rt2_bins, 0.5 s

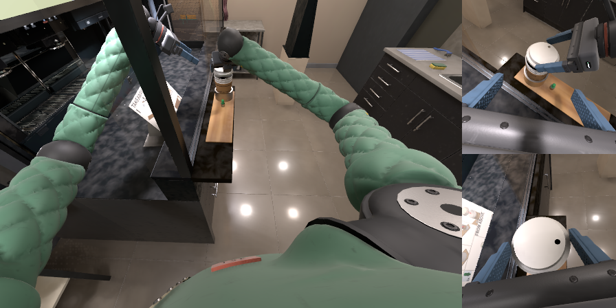R 890 -283 1239, 73 -11 -68, -14 -99 1, 93. L 900 -149 1306, 2 -77 -64, -100 -3 0, 110. Base. Camera 140 -32 1572, 59 -23 -77, -36 -93 0

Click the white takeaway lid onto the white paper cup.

0 130 127 113 128 128 128 59 128 128 128 128 128 128 0 128 128 128
